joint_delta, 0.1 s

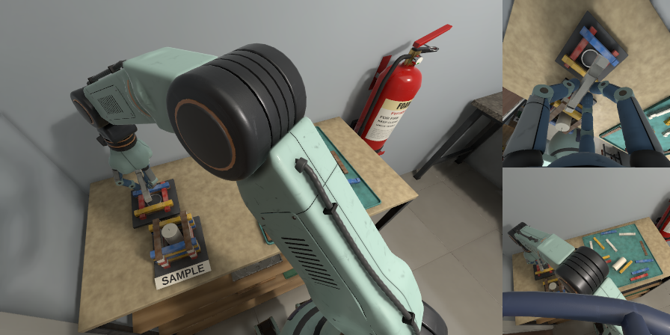R joints -33 33 77 -1 63 113, 481 323 1030, -1 5 -100, 16 -99 -5, 14, tips 0 -19 148, 9 8 146, -10 8 145. Torso joints 287. Base. Head -22 51. Camera 43 182 1533, 59 -23 -77, -37 -93 0

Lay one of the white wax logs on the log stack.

R488561449503479564486t500509496i497495498m503496498 B500500500 E500500
